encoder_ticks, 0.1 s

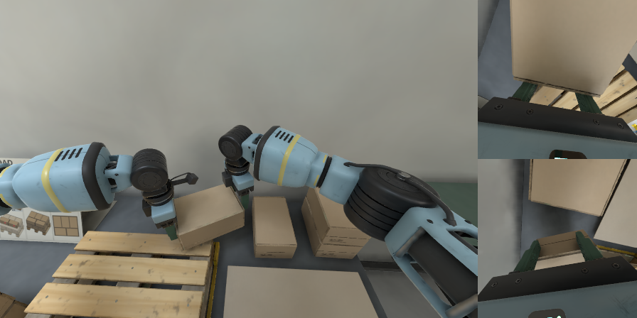R joints 110 1 -85 63 80 -93 125, 574 18 178, 0 -3 -100, -90 -44 1, 70. L joints 117 46 -98 110 86 -82 1, 478 209 164, 1 1 -100, -90 -44 -2, 70. Torso joints 394. Base. Camera 206 4 611, 80 3 -60, 4 -100 0
3305,2063,1084,2762,2958,993,3468,70,3382,2566,928,3304,3021,1111,2064,70,394,0,0,2048

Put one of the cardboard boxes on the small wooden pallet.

3298,2030,1095,2789,2951,994,3618,70,3384,2603,938,3273,3033,1110,1899,70,394,0,0,2048
